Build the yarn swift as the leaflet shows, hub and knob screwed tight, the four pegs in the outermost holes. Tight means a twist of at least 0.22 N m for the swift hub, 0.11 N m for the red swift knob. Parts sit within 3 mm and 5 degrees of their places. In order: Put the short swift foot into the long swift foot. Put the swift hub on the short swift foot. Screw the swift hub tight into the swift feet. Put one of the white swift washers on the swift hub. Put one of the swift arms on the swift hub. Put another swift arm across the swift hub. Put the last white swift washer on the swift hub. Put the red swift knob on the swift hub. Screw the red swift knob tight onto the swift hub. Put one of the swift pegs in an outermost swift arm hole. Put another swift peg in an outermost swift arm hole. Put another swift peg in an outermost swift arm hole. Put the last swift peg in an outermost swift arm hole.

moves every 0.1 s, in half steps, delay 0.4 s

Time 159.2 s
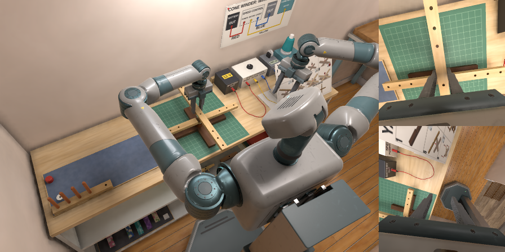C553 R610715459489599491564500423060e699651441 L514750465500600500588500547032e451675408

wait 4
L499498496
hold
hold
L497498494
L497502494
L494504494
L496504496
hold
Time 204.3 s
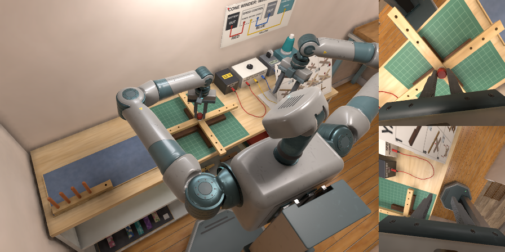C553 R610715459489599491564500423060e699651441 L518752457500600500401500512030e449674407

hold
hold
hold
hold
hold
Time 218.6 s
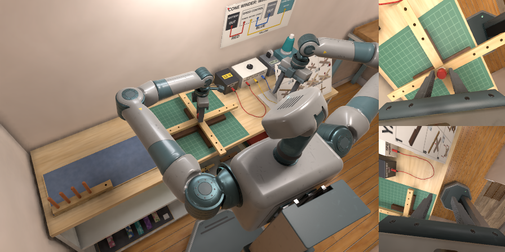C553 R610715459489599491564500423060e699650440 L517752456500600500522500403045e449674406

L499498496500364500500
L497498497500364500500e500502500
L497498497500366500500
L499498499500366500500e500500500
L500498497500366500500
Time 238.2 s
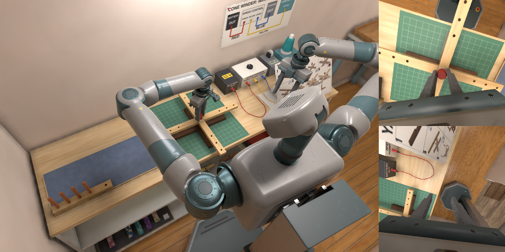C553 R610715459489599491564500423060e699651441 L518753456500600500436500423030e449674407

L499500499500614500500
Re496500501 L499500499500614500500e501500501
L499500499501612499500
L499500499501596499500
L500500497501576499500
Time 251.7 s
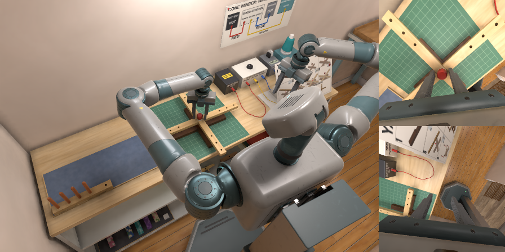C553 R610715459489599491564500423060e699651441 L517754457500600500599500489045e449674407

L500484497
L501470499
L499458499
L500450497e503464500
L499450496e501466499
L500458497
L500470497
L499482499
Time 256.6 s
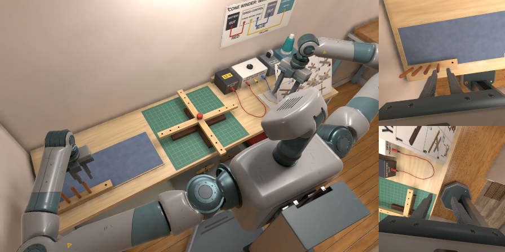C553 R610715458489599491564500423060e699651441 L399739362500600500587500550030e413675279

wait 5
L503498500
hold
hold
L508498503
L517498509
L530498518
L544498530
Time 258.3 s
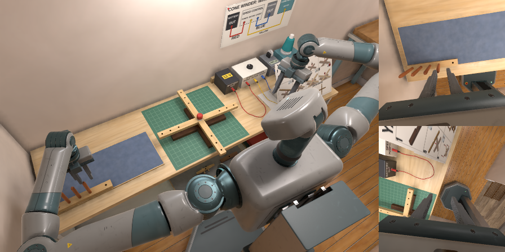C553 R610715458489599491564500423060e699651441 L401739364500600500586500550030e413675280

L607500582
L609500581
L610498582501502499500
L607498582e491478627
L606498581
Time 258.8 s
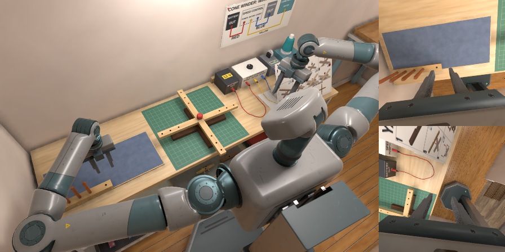C553 R610715459489599491564500423060e699651441 L419739378500600500586500551046e408673293

L606498581
L606500581
L607502580
L606502578
L604502580e532488637
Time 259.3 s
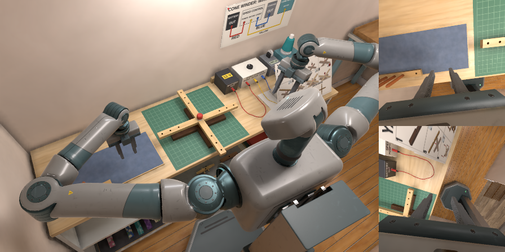C553 R610715459489599491564500423060e699651441 L438740393500600500587500550046e405669318

L602500582501502499500e541488637
L603498581e548486633
L606498578
L607498577
L606496578
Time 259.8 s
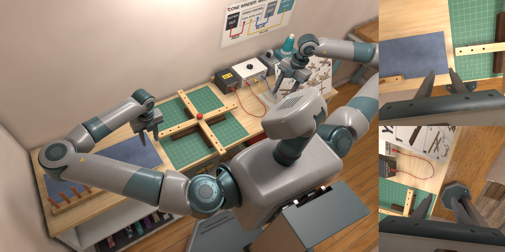C553 R610715459489599491564500423060e699651441 L462740412500600500587500550046e409667346

L604498580
L603500581
L603502581e582500608
L603506581e590498605
L600512578
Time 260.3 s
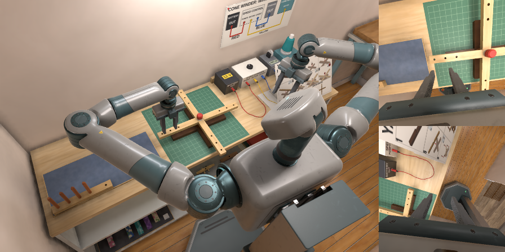C553 R610715459489599491564500423060e699652441 L483740429500600500587500549046e420665373

L596520574
L583530564
L566538553
L542544534
L521544518
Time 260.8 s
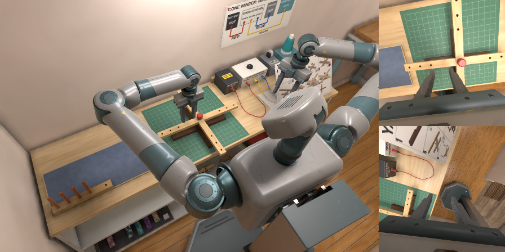C553 R610715459489599491564500423060e699651441 L502741444500600499587500549046e437664395

L508536506
L501528499
hold
hold
hold
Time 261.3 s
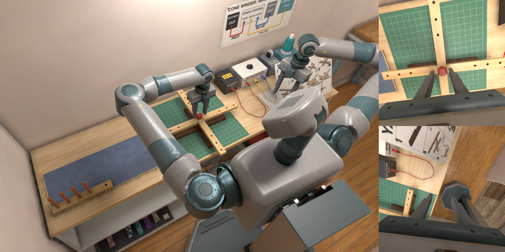C553 R610715459489599491564500423060e699651441 L517748456500600499587500549046e449670406

hold
hold
hold
hold
hold
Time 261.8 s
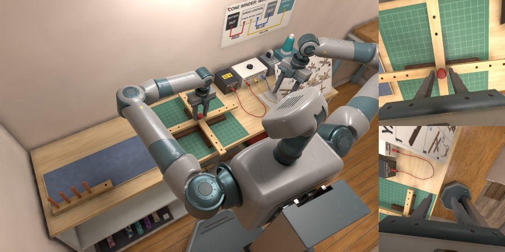C553 R610715459489599491564500423060e699651441 L518753457500600500587500549046e450672407

hold
L496500496
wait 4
L500498497500500500494
hold
hold
L500498497500500500494
hold
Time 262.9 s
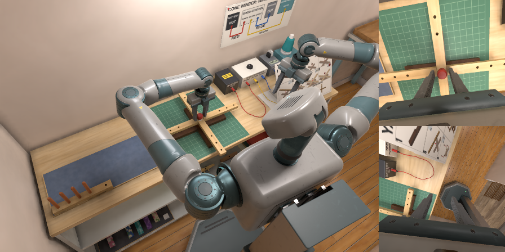C553 R610715459489599491564500423060e699651441 L517753456500600500587500549046e449673406

L497498497500500500494
hold
L497498497500500500494
hold
hold
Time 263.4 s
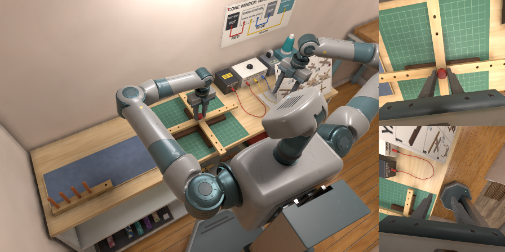C553 R610715459489599491564500423060e699651441 L517753456500600500587500549034e449673407

hold
L499502499
L499504499500502500500
L499504499500504500500
L499504499500508500500
L499504499500512500500
L499504499500512500500
L499504499500510500500
hold
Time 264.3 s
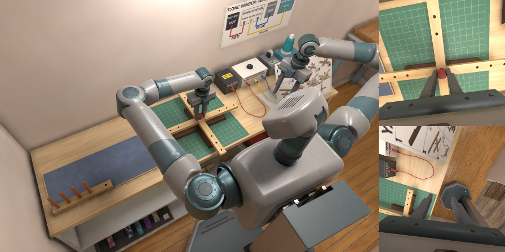C553 R610715458489599491564500423060e699651441 L517753456500600500587500549030e449673407

hold
hold
hold
hold
hold
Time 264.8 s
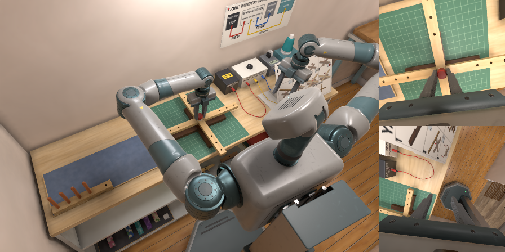C553 R610715459489599491564500423060e699651441 L517753456500600500590500543030e449673407

hold
hold
L499504499500506500500
L499504499500510500500
L497504497500512500500
L499504496500512500500
hold
L500504497500506500500
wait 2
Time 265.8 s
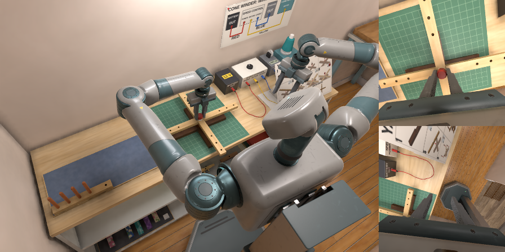C553 R610715459489599491564500423060e699651441 L517753456500600500592500539030e449673407

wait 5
L500504497500506500500
L500504497500510500500
L500504497500512500500
L500504497500512500500
L500504497500510500500
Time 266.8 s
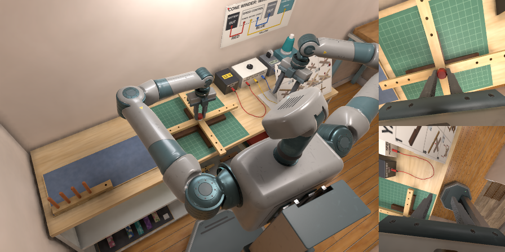C553 R610715459489599491564500423060e699651441 L517753456500600500593500537030e449673407

hold
hold
hold
hold
hold
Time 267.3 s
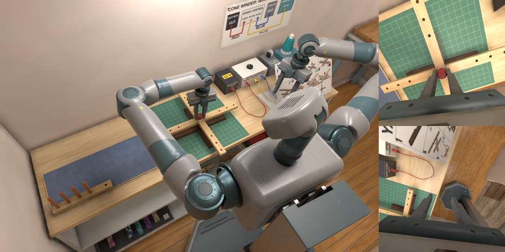C553 R610715459489599491564500423060e699651441 L517753456500600500595500531030e449673407

hold
hold
hold
L500504497500506500500e500500500
L500504497500510500500e501500501
L500504497500512500500e504498501
L500504497500514500500
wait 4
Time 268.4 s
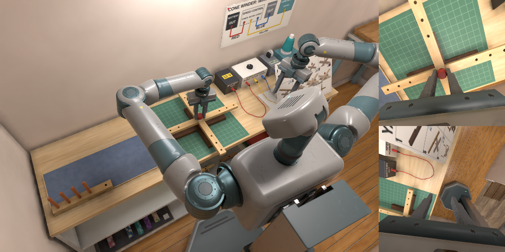C553 R610715459489599491564500423060e699651441 L517753457500600500596500528030e449672407

hold
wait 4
L500504497500504500515
hold
hold
hold
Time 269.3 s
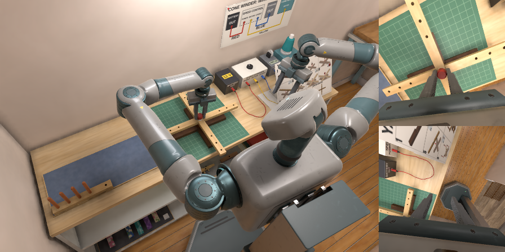C553 R610715459489599491564500423060e699652441 L517753457500600500597500525030e450672407

L500494497
L500488497
L499478499
L499466499
L497454497
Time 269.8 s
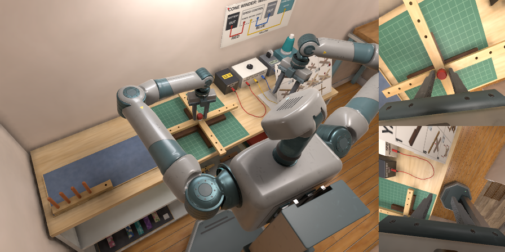C553 R610715459489599491564500423060e699652441 L517754456500600500597500523045e450673407

L499450496
L499454496
L499464496
L499476496
hold
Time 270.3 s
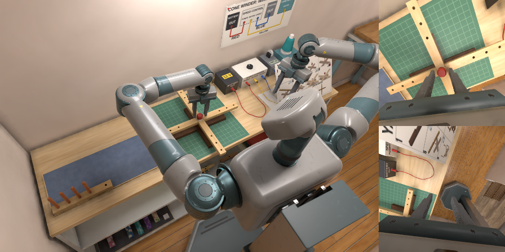C553 R610715459489599491564500423060e699652441 L517748457500600500597500523045e450670407

hold
hold
hold
Re496486504 L493498493
L486496486
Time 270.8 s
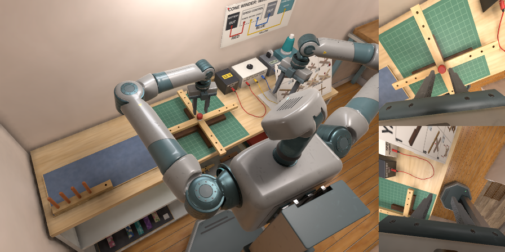C553 R610715459489599491564500423060e699652441 L517742456500600500597500523045e449666406

L470496476
L456498465500498500500
L438496449500496500500
L424492435500494500494
L410492423500492500500
L403492416500492500494e415494409
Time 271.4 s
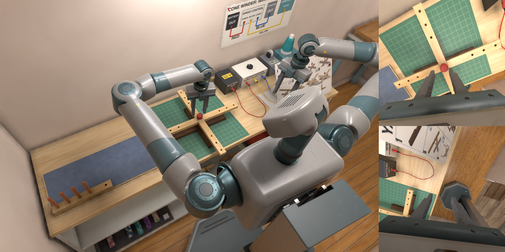C553 R610715459489599491564500423060e699650441 L515742454500600500597500523045e447665405

L397492416500492500500e414496399
L394490416500492500496e420494394
L394490416500492500500e425494388
L394490413499492501500
L396490412497492500500
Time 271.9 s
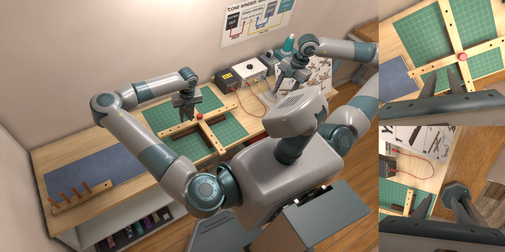C553 R610715459489599491564500423060e699651441 L498741441500600500596500528033e433665391

L396488412497494500500
L397490413499494499500
L400492416500492500500
L401492415499492501500e461506370
L401490412499492501500e471506371
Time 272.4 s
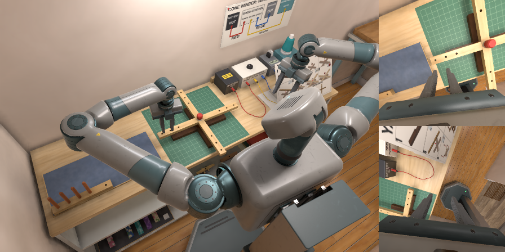C553 R610715459489599491564500423060e699651440 L477739424500600501594500533029e417664367

L401490412499492501500e478506370
L400492413499492501500e483508367
L398494415499492501500
L394494416499492501500
L394494413500492500500
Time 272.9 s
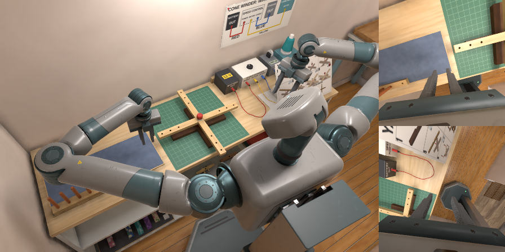C553 R610715459489599491564500423060e699651441 L456737407500600500593499538029e407665340

L394492413500492500500
L394488413499492501500
L393486415499492501500
L393490418
L393500418499494501500
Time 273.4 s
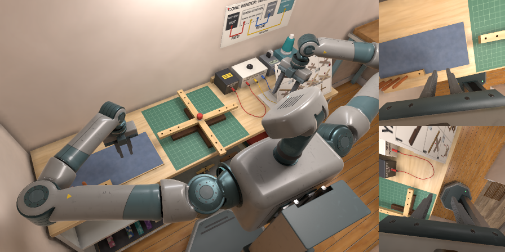C553 R610715459489599491564500423060e699651441 L435736390501600501590499543029e406668312

L398512420499494501500
L407520426500492503500
L422520436
L437518447500496503500
L456512462
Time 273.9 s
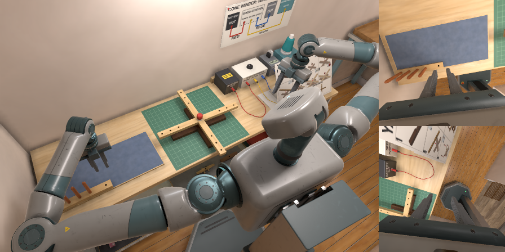C553 R610715458489599491564500423060e699651441 L413735373501600500588499547029e410672289

L472508474499498501500
hold
L496500493
L500498497
hold
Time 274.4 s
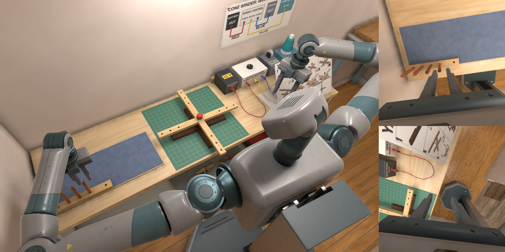C553 R610715458489599491564500423060e699651441 L398739361500600500587500550029e414675278

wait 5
L504498499
L506498500
hold
L503498500
hold
hold
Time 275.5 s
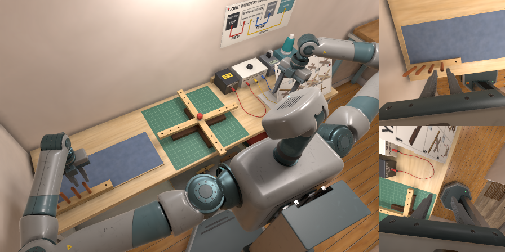C553 R610715458489599491564500423060e699651441 L397739360500600500586500550029e414675277

L500504500
L501510501
L500524503
L500534503
L500544500
L500548500
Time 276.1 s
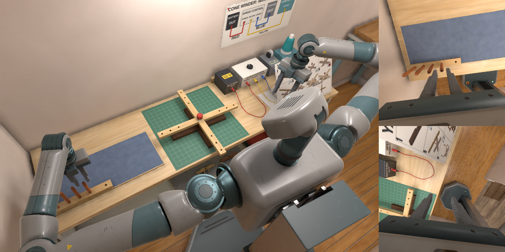C553 R610715458489599491564500423060e699651441 L397740361500600500586500550029e414675277

L503550500
L504548501
L503548500
L501544499
L501538499
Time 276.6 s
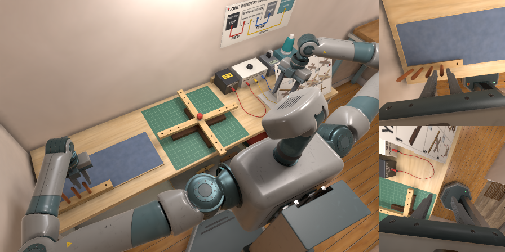C553 R610715458489599491564500423060e699651441 L397748361500600500586500550029e414675278

L501526499
L501514499
hold
hold
hold
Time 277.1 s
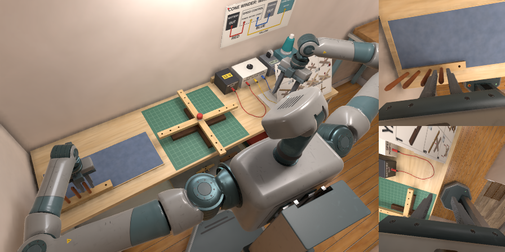C553 R610715458489599491564500423060e699651441 L397757362500600499586500550029e413676279

L501498499500500500471
hold
hold
hold
hold
hold
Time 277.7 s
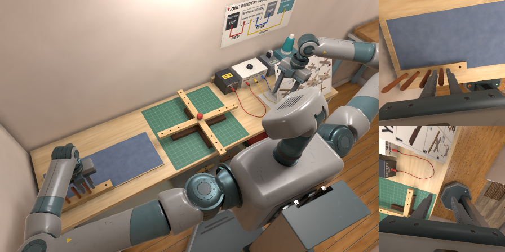C553 R610715458489599491564500423060e699651441 L397759361500600500586500550017e413676279

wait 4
L503490497
L503480497
L501464499
L503448500
L506434503
L516426507
L542428526
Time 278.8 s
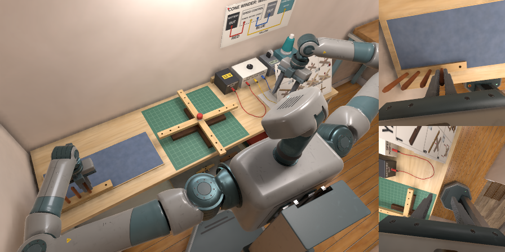C553 R609715458489599491564500423060e699651441 L397758361500600499586500550013e413676279

L573436545500500500500
L597446564
Re499502501 L609454572e476482575
L613458577
L614460575
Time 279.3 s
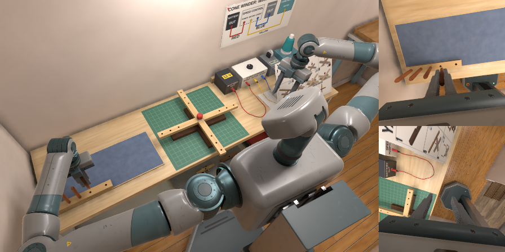C553 R610715458489599491564500423060e699651441 L399746363500600500586500550013e413675279

L619458577
L619462574
L617464575
L617464575e490462623
L616468577e497460630
